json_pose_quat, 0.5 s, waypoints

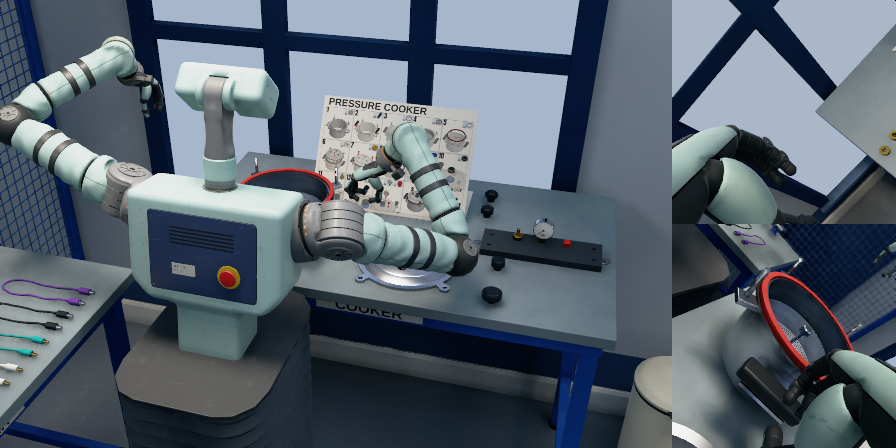R 403 -201 997, 0 1 -100, 3 100 1, 12, tips 14 22 91, 14 57 92, 6 36 62. L 464 377 1143, 0 0 -100, -100 0 0, 37, tips 13 -15 105, 20 -64 106, 5 -64 105. Base. Camera -1162 -621 1924, 81 26 -52, 29 -96 -1
{"right": {"position": [0.403, -0.201, 0.997], "rotation": [0.000, 0.016, 1.000, 0.006], "gripper": 0.012, "thumb": [0.014, 0.022, 0.091], "index": [0.014, 0.057, 0.092], "middle": [0.006, 0.036, 0.062]}, "left": {"position": [0.464, 0.377, 1.143], "rotation": [0.002, -0.707, 0.707, -0.001], "gripper": 0.037, "thumb": [0.013, -0.015, 0.105], "index": [0.020, -0.064, 0.106], "middle": [0.005, -0.064, 0.105]}, "base": [0.000, 0.000, 0.000]}

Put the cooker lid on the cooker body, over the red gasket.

{"right": {"position": [0.398, -0.314, 0.908], "rotation": [0.002, -0.088, 0.996, 0.001], "thumb": [0.014, 0.021, 0.091], "index": [0.014, 0.056, 0.091]}, "left": {"rotation": [0.002, -0.708, 0.707, 0.000]}}
